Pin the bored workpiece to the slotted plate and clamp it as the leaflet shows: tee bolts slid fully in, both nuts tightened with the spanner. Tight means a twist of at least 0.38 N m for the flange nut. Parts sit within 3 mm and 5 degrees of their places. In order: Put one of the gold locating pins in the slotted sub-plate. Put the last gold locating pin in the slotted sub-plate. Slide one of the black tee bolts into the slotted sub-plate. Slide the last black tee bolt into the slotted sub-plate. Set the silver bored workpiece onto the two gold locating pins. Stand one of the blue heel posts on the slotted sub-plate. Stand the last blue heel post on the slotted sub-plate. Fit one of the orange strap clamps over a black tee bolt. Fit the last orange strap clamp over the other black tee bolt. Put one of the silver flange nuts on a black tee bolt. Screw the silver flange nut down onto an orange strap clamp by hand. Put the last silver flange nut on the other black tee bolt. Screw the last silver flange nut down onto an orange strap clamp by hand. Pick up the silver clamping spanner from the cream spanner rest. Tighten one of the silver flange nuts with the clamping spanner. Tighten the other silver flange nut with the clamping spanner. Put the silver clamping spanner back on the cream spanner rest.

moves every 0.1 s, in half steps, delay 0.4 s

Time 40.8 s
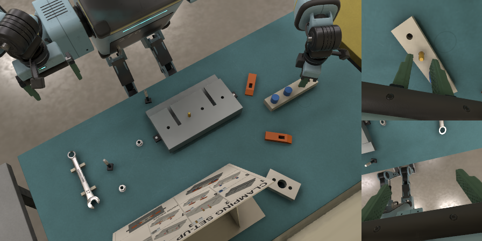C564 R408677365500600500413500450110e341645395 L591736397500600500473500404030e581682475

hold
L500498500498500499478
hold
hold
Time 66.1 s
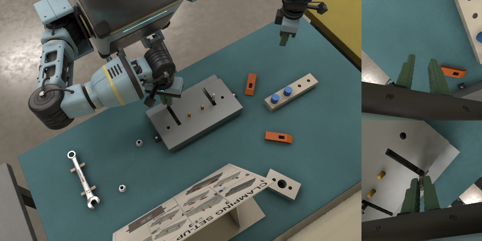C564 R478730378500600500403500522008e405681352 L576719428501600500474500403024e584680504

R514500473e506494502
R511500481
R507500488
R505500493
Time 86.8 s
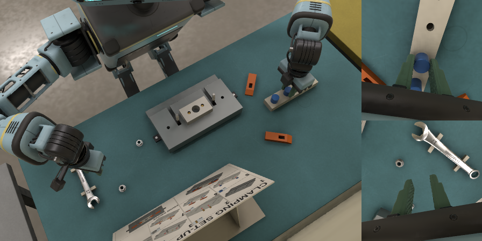C564 R424719318500600500402500522028e357687346 L580741391501600500550500413025e592681467

L476406495e483454487
L444438485
L412470474
L388492467
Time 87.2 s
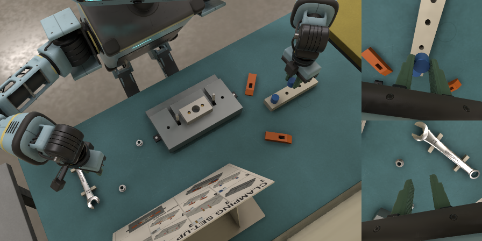C564 R424719318500600500402500522028e357687346 L579723391501600500550500413025e591676468

L378498466e470472438
L376500465e463468433
L376500465e456470428
L375500464e451474426
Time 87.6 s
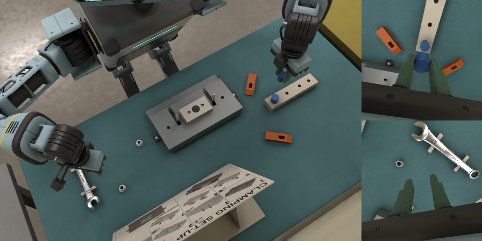C564 R424719318500600500402500522028e357687346 L565712387501600500550500413025e587668462

L376500465e443478423
L376498465e436478425
L376500465e427480426
L375498464e420484428
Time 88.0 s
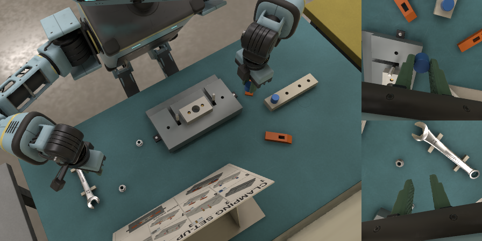C564 R424719318500600500402500522028e357687346 L538712379501600500550500413025e579662447

L376498465e414488432
L376500465e408492436
L378502466e404496441
L395512472e416504452
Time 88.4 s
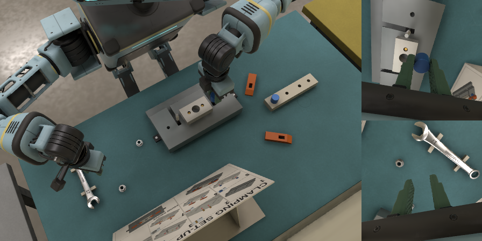C564 R424719318500600500402500522028e357687346 L511712371501600500550500413025e565657431

L419530476e434514460
L452562485e464528470
L481586493e489534477
L498576499
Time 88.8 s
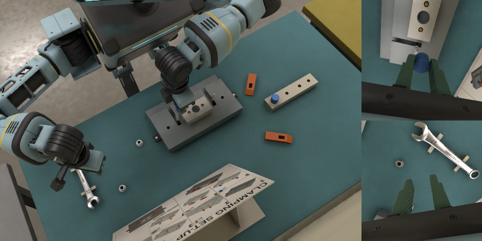C564 R424719318500600500402500522028e357687346 L485713364501600500550500413025e545655416

L502550501
L500524500
hold
hold
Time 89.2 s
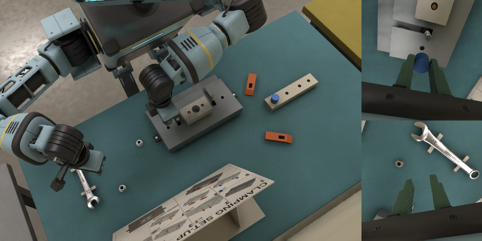C564 R424719318500600500402500522028e357687346 L476727361501600500550500413025e536660409

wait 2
L503508499
L504516500
L504518501
L502516501
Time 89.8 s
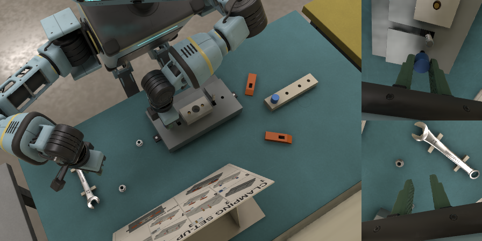C564 R424719318500600500402500522028e357687346 L476732361501600500550499413025e537663407

L500514500
L500516500
L500514500
L500512500
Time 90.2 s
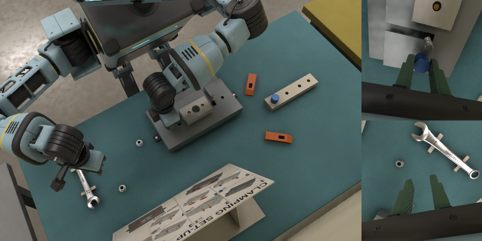C564 R424719318500600500402500522028e357687346 L477735361501600500550499413025e537664407

hold
hold
hold
L502504501500500500511
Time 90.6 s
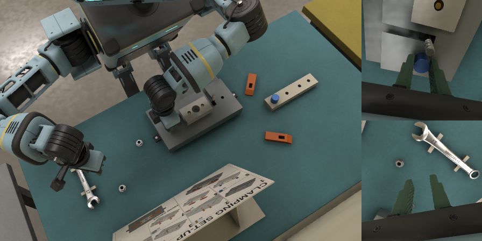C564 R424719318500600500402500522028e357687346 L476738361501600500550499413025e537666406

hold
hold
hold
L500490500
L500472500
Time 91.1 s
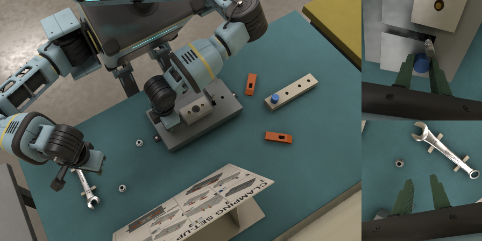C564 R424719318500600500402500522028e357687346 L477738361501600500550499413033e537666406

L500446500
L504418501
L523416506500500500508
L555440514e541468534
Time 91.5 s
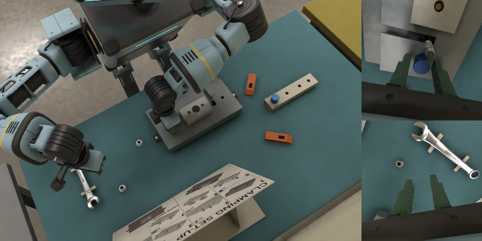C564 R424719318500600500402500522028e357687346 L477738361501600500550499413036e537666406

L586468521e569480545
L611488528e588496552
L623500531e596506559
L627502530e593510566
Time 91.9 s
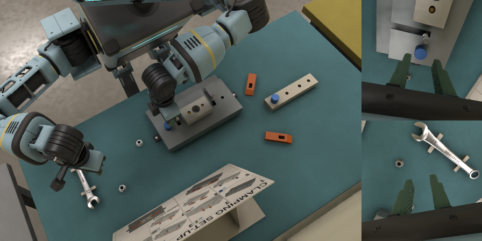C564 R424719318500600500402500522028e357687346 L479723362501600500550499413042e539660410

L626500529e583512569
L625500531e576516571
L627498532e570518575
L627500532e562520574
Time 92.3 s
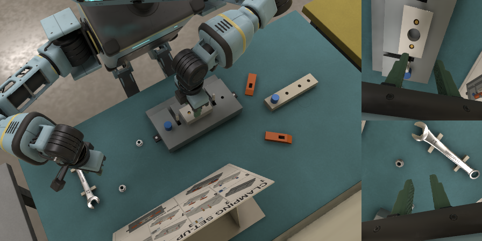C564 R424719318500600500402500522028e357687346 L501719367501600500550499413044e556658421

L625502531e554522573
L626500529e546524570
L619504529e538524565
L611510528e532524559
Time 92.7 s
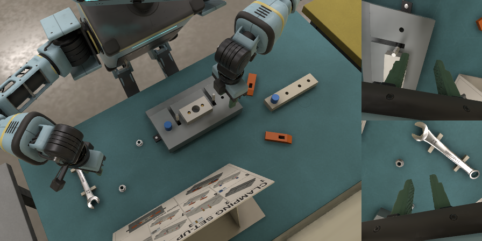C564 R424719318500600500402500522028e357687346 L528719374500600500550499413044e574661437

L584532520
L547564511
L520574503
L506560500
